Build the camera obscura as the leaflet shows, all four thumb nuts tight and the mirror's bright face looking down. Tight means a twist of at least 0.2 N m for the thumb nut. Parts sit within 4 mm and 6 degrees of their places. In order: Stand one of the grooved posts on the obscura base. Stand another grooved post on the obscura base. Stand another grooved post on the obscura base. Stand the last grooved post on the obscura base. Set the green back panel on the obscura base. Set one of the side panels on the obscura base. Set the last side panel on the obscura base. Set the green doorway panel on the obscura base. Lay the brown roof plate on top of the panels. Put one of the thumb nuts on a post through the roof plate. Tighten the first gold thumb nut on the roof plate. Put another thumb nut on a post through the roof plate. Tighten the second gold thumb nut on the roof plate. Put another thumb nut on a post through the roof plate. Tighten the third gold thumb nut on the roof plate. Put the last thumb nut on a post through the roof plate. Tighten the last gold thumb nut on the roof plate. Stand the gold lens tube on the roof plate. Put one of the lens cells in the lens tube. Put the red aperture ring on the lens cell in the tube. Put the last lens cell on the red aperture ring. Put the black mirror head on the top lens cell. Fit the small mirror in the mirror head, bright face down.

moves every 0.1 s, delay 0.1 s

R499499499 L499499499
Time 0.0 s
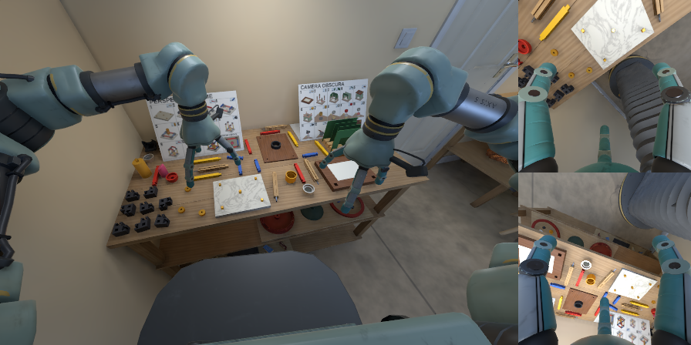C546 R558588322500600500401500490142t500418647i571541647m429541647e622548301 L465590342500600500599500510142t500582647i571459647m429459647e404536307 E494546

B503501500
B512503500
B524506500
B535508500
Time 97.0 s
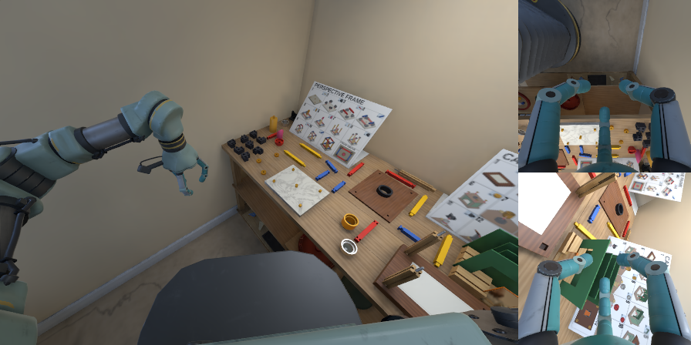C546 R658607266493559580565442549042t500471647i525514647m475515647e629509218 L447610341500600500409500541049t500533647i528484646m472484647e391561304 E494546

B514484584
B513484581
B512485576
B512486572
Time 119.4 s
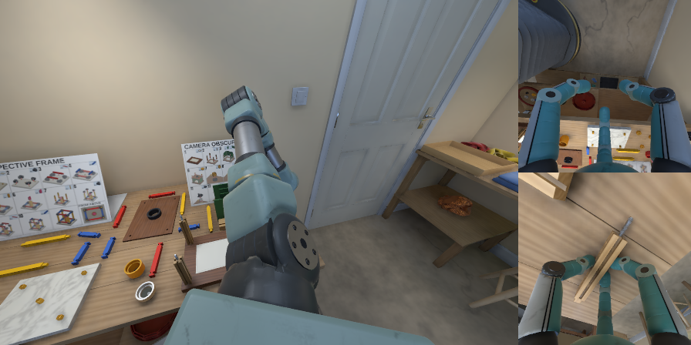C535 R525655369500600500596500527022t500475647i513508647m487508648e491535370 L381614207500600500436500423049t500533647i528484646m472484647e403565141 E420535

R501477499i495496500m506496499
R501469499i494496499m506496499
R501466500i494496499m506496499
R501472499t500505498i495496497m505496497
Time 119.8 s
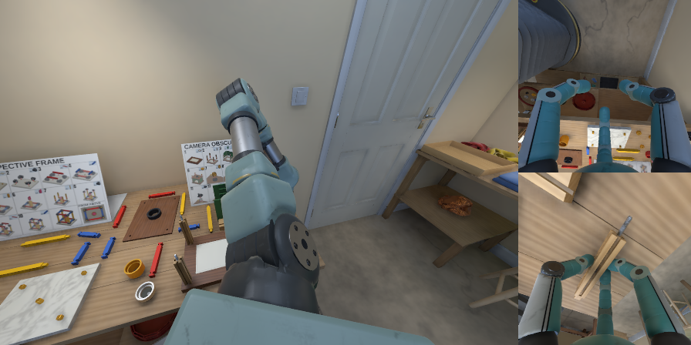C535 R525648369500600500596500527015t500473647i508506648m492506648e489531368 L381614207500600500436500423049t500533647i528484646m472484647e404565141 E420535

R501482499t500513495i487491491m513491491
Rt500520491i479487483m521487483
Rt500522490i477486481m522486481
Ri478486482m522486482
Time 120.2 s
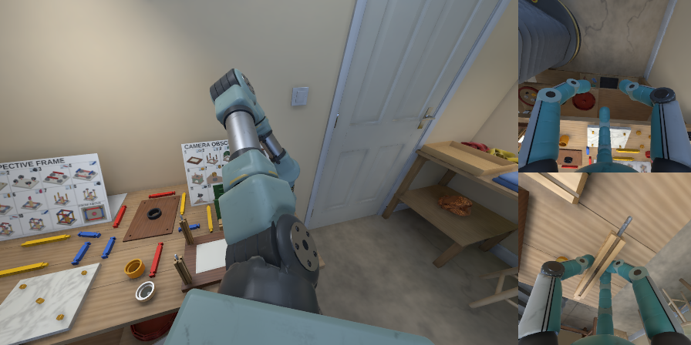C535 R525643369500600500596500527010t500475647i506505646m495505646e487526366 L381614207500600500436500423049t500533647i528484646m472484647e404565141 E420535

hold
R501498499501499500500i479486483
R502494501504495501500
R503489502508490502500
R503484505514483505500
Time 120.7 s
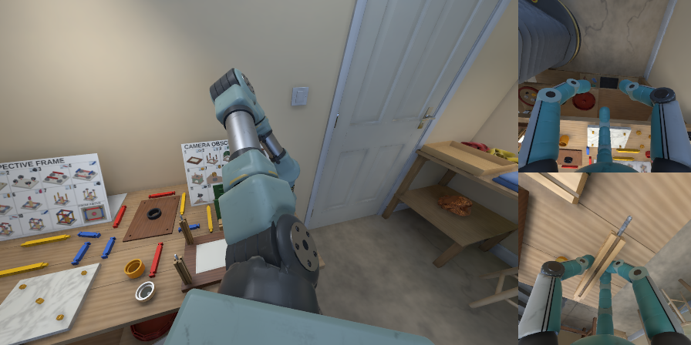C535 R525643370500600501596500528010t500475647i505504646m495504646e487525365 L381614207500600500436500423049t500533647i528484646m472484647e404565141 E420535

R502482506519477508500e516491499
R500482507522474511500
R498483507523472513500
R495483507522471515500
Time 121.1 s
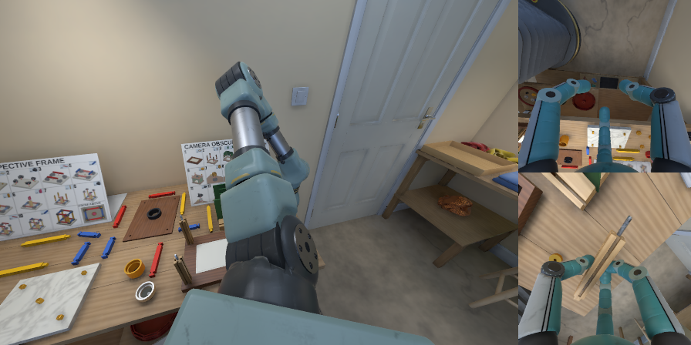C535 R525638372490598517588500548010t500475647i505504646m495504646e492522365 L381613207500600500436500423049t500533647i528484646m472484647e404565141 E420535

R493484505520471517500
R489485504519471519500 L501499499
R486486502517471521500
R482486500515471522500
